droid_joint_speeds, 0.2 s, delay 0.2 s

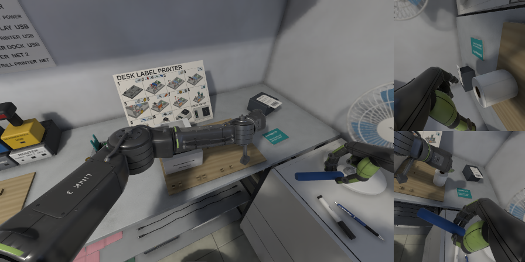R joints 106 108 -94 136 84 -65 33, 330 -363 1012, 0 17 -98, 100 0 0, 16, tips 13 32 124, 23 63 125, 6 63 125, -10 43 56, -22 42 51. L joints 77 -10 -93 64 17 -45 5, 614 -208 947, 84 14 -52, -17 98 -1, 63, tips 15 6 124, 15 -99 126, 6 -44 74, -10 -41 66, -21 -39 60. Torso joints 407. Base. Head 0 43. Camera 104 -4 1381, 73 0 -69, 0 -100 0

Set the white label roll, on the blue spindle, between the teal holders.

[0.00, 0.00, 0.00, 0.00, 0.00, 0.00, 0.00, 0.99, 0.000, 0.000, 0.000, 0.000, 0.000, 0.000, 0.000, 0.000, 0.000, 0.000, 0.000, 0.000, 0.000, 0.000, 0.000, -0.04, -0.02, -0.02, -0.06, -0.07, 0.05, 0.01, 0.35, 0.000, 0.000, 0.000, 0.000, 0.000, 0.000, 0.000, 0.000, 0.000, 0.000, 0.000, 0.000, 0.000, 0.000, 0.000, 0.000, 0.000, 0.000, 0.00, 0.00, 0.00]
